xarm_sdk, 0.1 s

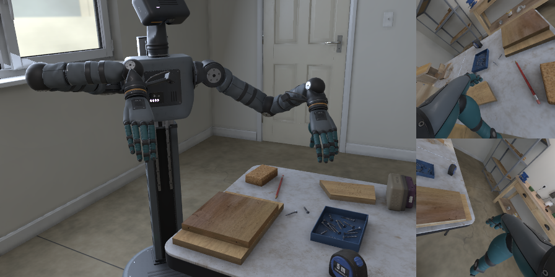R 444 -95 200, 0 0 -100, 100 0 0, 96, tips 15 -12 123, 21 106 124, 4 106 125, -13 107 122, -28 104 102. L 392 439 98, 1 3 -100, -95 31 -1, 96, tips 15 22 117, 21 -119 116, 4 -121 116, -12 -121 113, -28 -115 94. Camera 1378 -170 520, -92 24 -31, 26 96 -4
right.set_servo_cartesian([444.4, -95.0, 199.6, -179.9, 0.2, 90.0])
right.set_gripper_position(850)
right.move_thumb(15.0, -12.0, 123.1)
right.move_index(21.1, 105.6, 124.2)
right.move_middle(4.0, 106.2, 125.3)
right.move_ring(-12.5, 106.7, 121.6)
right.move_little(-28.1, 104.4, 102.2)
left.set_servo_cartesian([392.4, 439.2, 98.0, -179.7, 1.7, -108.2])
left.set_gripper_position(850)
left.move_thumb(15.1, 22.3, 117.0)
left.move_index(20.8, -119.2, 115.6)
left.move_middle(3.9, -121.1, 115.9)
left.move_ring(-12.5, -121.0, 112.5)
left.move_little(-27.8, -115.0, 94.2)

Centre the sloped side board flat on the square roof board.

right.set_servo_cartesian([440.7, -123.7, 201.2, -179.9, 0.1, 90.0])
right.move_thumb(14.9, -11.9, 123.1)
left.set_servo_cartesian([432.6, 451.8, 82.4, -179.5, 2.7, -114.7])
left.move_thumb(15.0, 25.7, 114.9)
left.move_index(20.8, -118.9, 116.2)
left.move_middle(3.9, -119.7, 117.1)
left.move_ring(-12.5, -120.7, 112.9)
left.move_little(-28.1, -116.5, 92.8)
